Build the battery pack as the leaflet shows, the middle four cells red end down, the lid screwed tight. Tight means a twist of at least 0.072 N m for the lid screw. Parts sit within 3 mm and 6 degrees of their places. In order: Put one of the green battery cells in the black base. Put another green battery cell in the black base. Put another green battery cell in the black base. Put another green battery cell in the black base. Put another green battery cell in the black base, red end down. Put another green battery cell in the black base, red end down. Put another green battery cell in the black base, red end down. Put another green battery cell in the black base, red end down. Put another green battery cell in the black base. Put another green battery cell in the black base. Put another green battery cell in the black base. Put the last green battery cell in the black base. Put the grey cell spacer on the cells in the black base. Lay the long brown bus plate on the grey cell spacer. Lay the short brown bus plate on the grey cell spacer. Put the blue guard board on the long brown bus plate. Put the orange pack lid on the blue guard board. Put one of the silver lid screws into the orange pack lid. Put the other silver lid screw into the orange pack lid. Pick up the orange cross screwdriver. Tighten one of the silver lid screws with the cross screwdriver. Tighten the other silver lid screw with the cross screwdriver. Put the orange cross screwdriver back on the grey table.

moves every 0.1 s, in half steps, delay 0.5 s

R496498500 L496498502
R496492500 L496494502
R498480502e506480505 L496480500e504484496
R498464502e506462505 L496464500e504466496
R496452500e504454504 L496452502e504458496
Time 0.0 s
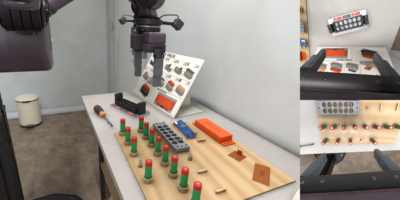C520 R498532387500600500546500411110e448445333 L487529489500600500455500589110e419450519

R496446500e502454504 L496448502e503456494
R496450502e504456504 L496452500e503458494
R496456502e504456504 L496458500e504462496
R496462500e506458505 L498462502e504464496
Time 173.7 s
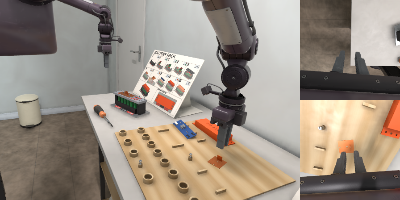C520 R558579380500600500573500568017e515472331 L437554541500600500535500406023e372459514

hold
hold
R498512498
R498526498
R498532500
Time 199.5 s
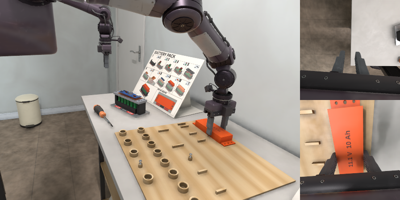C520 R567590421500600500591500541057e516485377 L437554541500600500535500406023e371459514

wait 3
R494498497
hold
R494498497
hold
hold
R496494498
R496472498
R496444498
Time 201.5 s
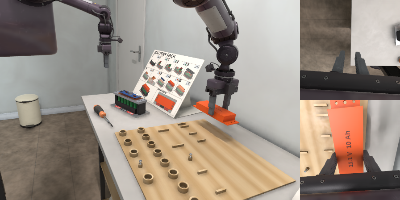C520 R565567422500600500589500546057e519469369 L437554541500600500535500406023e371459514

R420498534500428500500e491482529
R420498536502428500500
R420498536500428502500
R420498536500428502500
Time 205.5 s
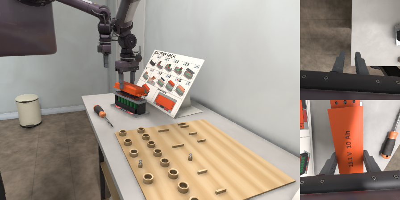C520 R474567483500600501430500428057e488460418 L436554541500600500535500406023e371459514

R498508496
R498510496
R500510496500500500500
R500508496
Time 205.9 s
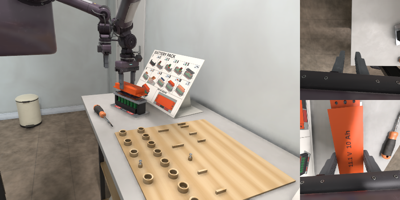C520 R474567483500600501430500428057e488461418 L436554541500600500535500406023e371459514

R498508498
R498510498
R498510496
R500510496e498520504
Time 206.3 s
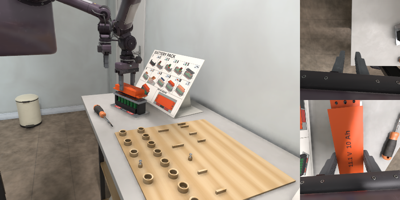C520 R474569483500600500430500428057e488462418 L436554541500600500535500406023e371459514

R500510496e500522502
R500498496e491502505
hold
hold
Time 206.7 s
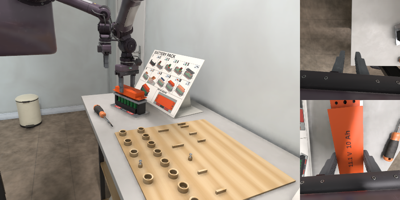C520 R473571483500600500430500428057e488464419 L436554541500600500535500406023e371459514

hold
hold
hold
R500486496
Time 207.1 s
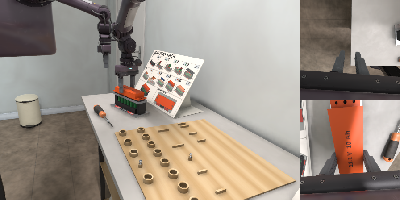C520 R473572483500600500430500428057e487465419 L436554541500600500535500406023e371459514

R500474496
R498468496
R493470491
R478480484
R462494474
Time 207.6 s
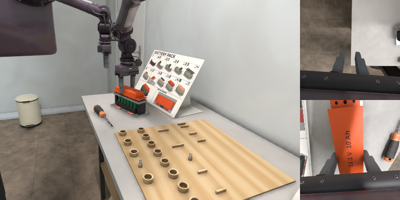C520 R473572483500600500430500428057e487464419 L436554541500600500535500406023e371459514

R453498469
R451498471500500502500
R457498473
R466500476
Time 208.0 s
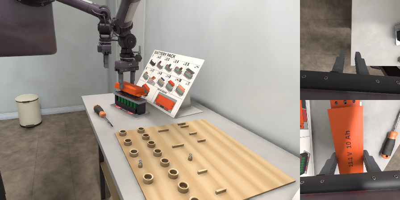C520 R473566483500600500430500428057e488460417 L436554541500600500535500406023e371459514

R480498484
hold
hold
hold
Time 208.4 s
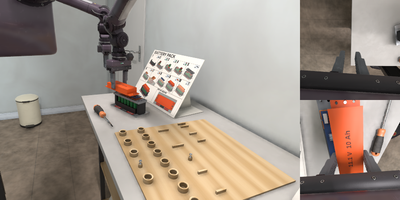C520 R463565478499600500430500428057e489459416 L436554541500600500535500406023e371459514

hold
hold
R502500496
hold
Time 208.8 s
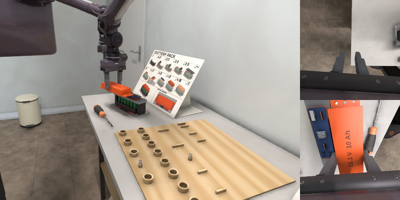C520 R459565475499600500430499428057e489459416 L436554541500600500535500406023e371459514

hold
hold
R514498505
R529498513
R540498518
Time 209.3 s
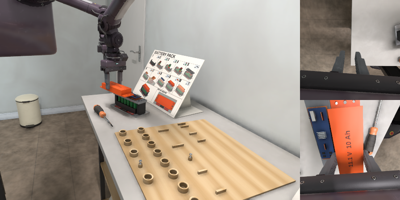C520 R459565475499600500430499428057e490459416 L436554541500600500535500406023e371459514

R544498523
R544496523502500498500
R540498520502502498500
R529502513
R514508505
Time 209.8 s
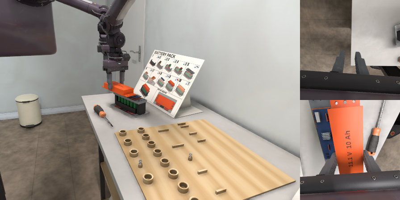C520 R462565477499600500430499428057e490459416 L436554541500600500535500406023e371459514

R506506501
hold
hold
hold
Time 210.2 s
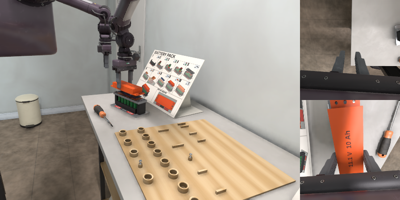C520 R472565482499600501430500429057e489460417 L436554541500600500535500406023e371459514

R498502496
R498506496
R498508496
R500510496
R500510496
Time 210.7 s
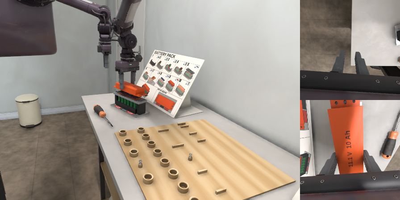C520 R474567483500600501430500429057e489461417 L436554541500600500535500406023e371459514

R500508496
R500508496
R498510496
R498510496
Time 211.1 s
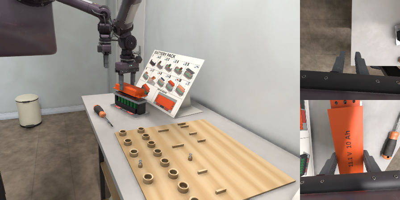C520 R474569483500600501430500429057e489462417 L436554541500600500535500406023e371459514

R500510496
R500510498
R498506498
R498502496
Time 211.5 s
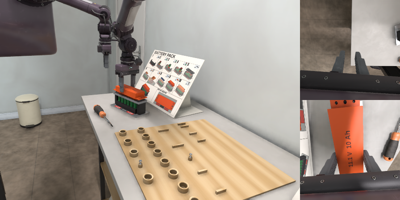C520 R474571483500600501430500429057e489464418 L436554541500600500535500406023e371459514

hold
hold
R500498496
hold
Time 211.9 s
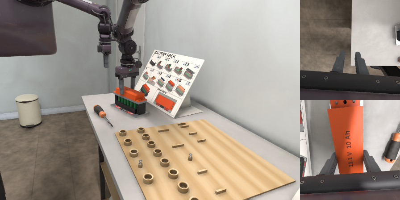C520 R474573483500600500430500429057e488465418 L436554541500600500535500406023e371459514

hold
hold
R500498498500500500513
hold
hold
R498498496
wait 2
R500492496
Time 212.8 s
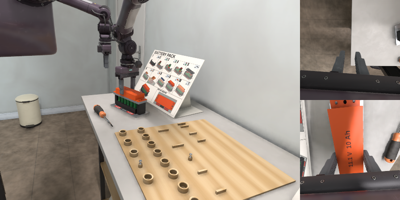C520 R474573483500600500430500429057e488465419 L436554541500600500535500406023e371459514

R500478496
R500464496
R498458496
R498464496
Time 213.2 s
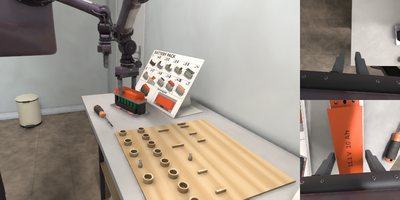C520 R474573483500600500430500429070e488465419 L436554541500600500535500406023e371459514

R500480496
hold
hold
hold
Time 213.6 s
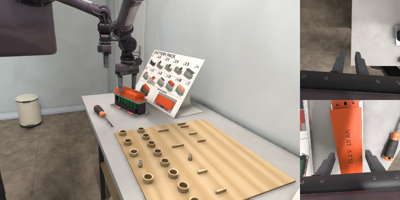C520 R474569483500600501430500429070e488463418 L436554541500600500535500406023e371459514

B500504496
B500511488
B500521478
B501530469
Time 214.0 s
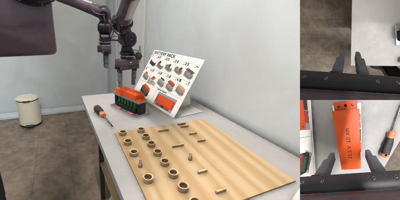C520 R474564483500600501430500429070e489460417 L436554541500600500535500406023e371459514

B501538460
B501544453
B502548449
B502551446
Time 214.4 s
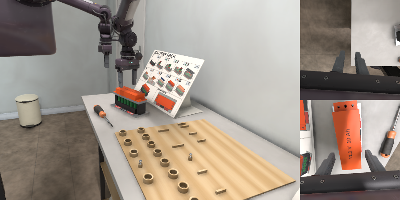C520 R474564483500600501428500430070e488460417 L438554541500600500534500406023e372459516

B502552444
B503552443
B503550446
B502547450
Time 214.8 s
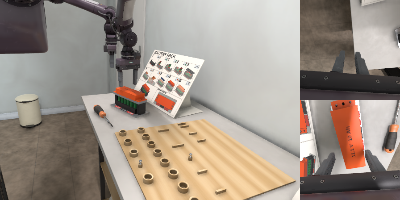C520 R474565485500600501421500439070e480460418 L445554548500600500522500403023e377459530

B501541456
B501534463
B500526472
B500518481
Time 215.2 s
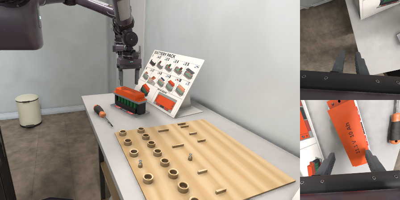C520 R476564488500600501412500453070e471460421 L458554555500600500505500400023e388459549

B500509491
hold
hold
hold
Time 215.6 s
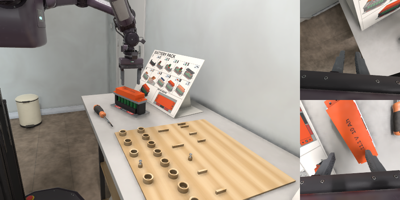C520 R477565491500600500406500466070e463460424 L469555559500600499491499400023e399459563

hold
hold
R500498476500504500460
R508498446500510500460
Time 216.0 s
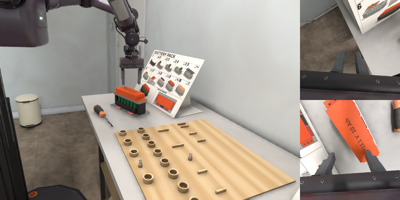C520 R478565491500600501405500469070e461460425 L472554560500600500488500401023e402459566

R515498415500518500460
R515498391500524500500
R517498379500526500500 L499496494
R517500377500526500465
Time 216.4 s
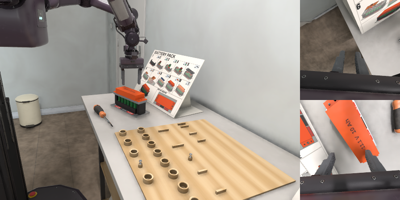C520 R478564491500600501405500469070e461460426 L472554560500600500488500401023e402459566

R517500377500526500500
R517500377500526502500
R519498375500528502500
R519498375498528500500 L498498498
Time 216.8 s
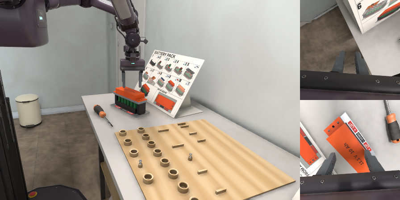C520 R481564475500600501402500482059e466458410 L472554560500600500488500401023e402459566

R519500375498526500500e476512401
R519500375500526500500e468530398
R517500375500526500500e460532401
R517500375498526500500
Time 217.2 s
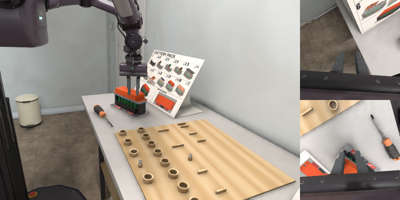C520 R484564448500600501400500502024e467456385 L472554560500600500488500401023e401459566

R519498377498526500500
R519498377500528500500e447524428
R519500379500528500500
R516504383498526500500
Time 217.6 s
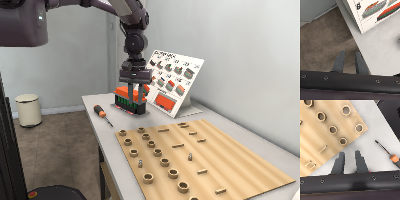C520 R489564420500600501403500523024e461459361 L472554560500600500488500401023e402459566

R514516405498520500500
R509530431500516500500
R504546460e500524498
R502554484498502500500
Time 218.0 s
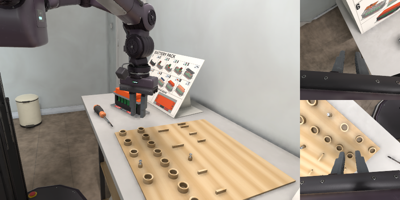C520 R493564393500600501409500542024e448463341 L472554559500600500488500401023e402459566

R500552496
R498542502
R496524502
hold
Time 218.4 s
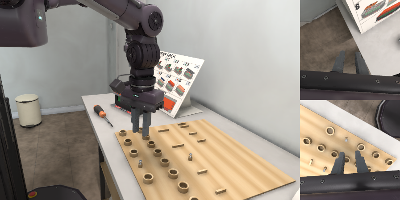C520 R496568372500600501418500557024e440467333 L472554559500600500488500401023e402459566

R498498500
hold
hold
hold
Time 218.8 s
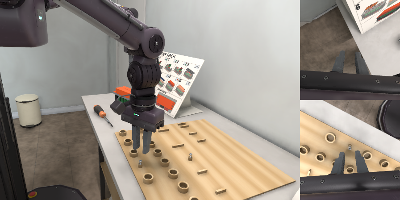C520 R496580370500600500418500557024e442471335 L472554559500600500488500401023e402459566

R498498504
hold
hold
hold
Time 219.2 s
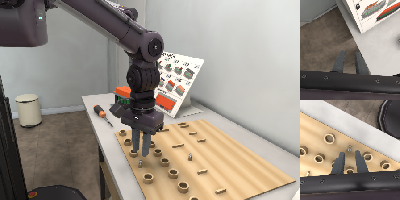C520 R496581369500600500418500557024e443472335 L472554559500600500488500401023e402459566

R498512500
R500526500
R500532500
R500528502
R498516502
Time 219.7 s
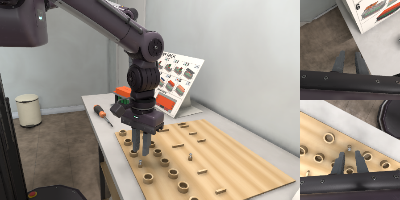C520 R496581370500600500418500557024e443472335 L472554559500600500488500401023e402459566

hold
hold
R498498500500500500477
R498498500
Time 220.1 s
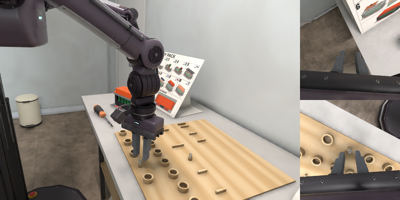C520 R496586370500600500418500557024e445473337 L472554559500600500488500401023e402459566

hold
hold
hold
hold
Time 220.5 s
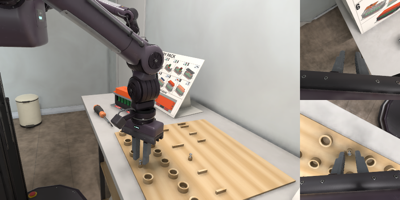C520 R496588370500600500418500557024e445474338 L472554559500600500488500401023e402459566

hold
hold
R498474500
R498444500
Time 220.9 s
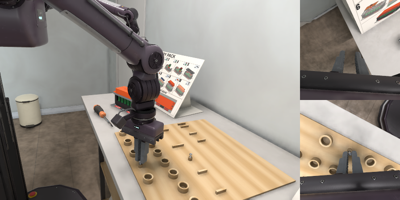C520 R496588370500600500418500557008e445474338 L472554559500600500488500401023e402459566

R498412500
R495392506
R487394531500492500500
R477414562500480500500
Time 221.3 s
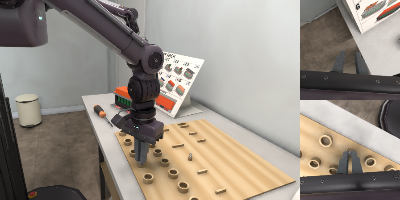C520 R496588370500600500418500557007e445474338 L472554559500600500488500401023e402459566

R470450595500470502500
R466484617500462502500
R463498625500460502500e562486563
R461498625500460500500e561484569
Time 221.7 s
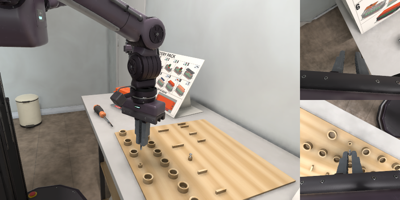C520 R496571370500600500418500557007e440470333 L472554559500600500488500401023e402459566

R459498622500460500500e560488577
R459498622502460500500e558492584
R461498623502460500500e554492596
R461500621500462500500
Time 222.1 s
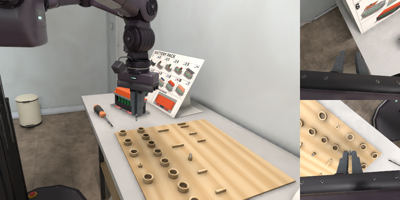C520 R491559389500600500408500539007e444466337 L472554559500600500488500401023e402459566

R463498623500462500500
R461498623502460500500
R461498623502460500500e522494619
R461498621502460500500e509478628
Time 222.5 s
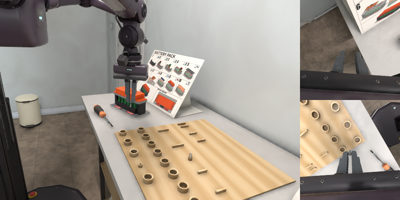C520 R483559417500600500400500509007e458463353 L472554559500600500488500401023e402459566

R464498619502460498500e497482628
R462498619500462498500
R461498621500462500500
R464500615502462500500
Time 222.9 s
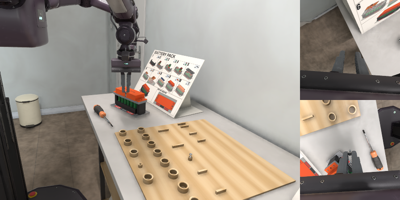C520 R476559445500600500402500479007e467463377 L472554560500600500488500401023e402459566

R468510597502466500500
R476520572502474500500
R486532537
R495538510502496498500e494536519
